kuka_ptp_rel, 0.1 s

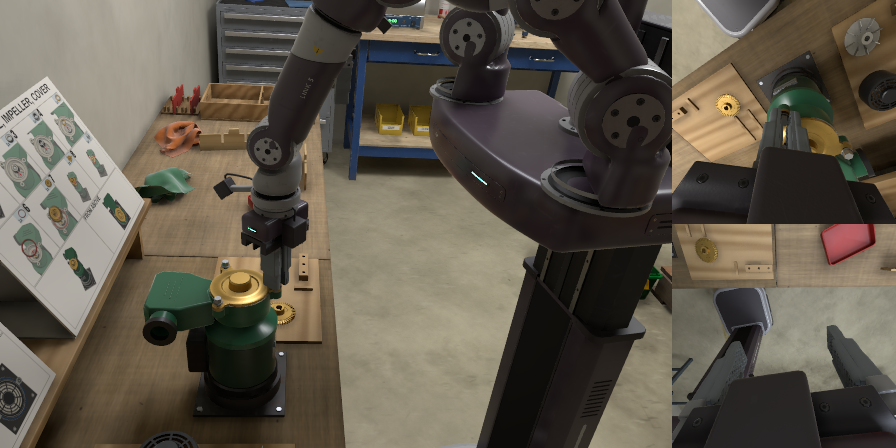R joints 43 2 23 125 0 30 -43, 256 -374 391, 0 0 -100, 0 -100 0, 94. L joints -25 42 32 82 1 25 155, 429 14 219, -1 0 -100, 77 64 -1, 9. Torso joints 910. Base. Camera 531 716 732, -23 -83 -50, -97 23 6

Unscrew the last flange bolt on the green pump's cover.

L: GRIP(0.0)
